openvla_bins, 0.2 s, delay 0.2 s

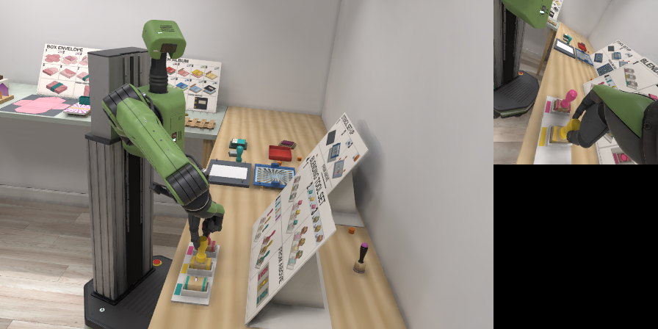R -111 182 1029, -12 91 40, 45 -30 84, 13, tips 14 27 124, 16 64 125, 7 45 70, -11 42 62. Base. Camera 675, 10 -92 -39

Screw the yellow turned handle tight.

128 129 128 128 128 128 52 126 126 128 128 130 128 128 128 128 128 128 128 128 128 128
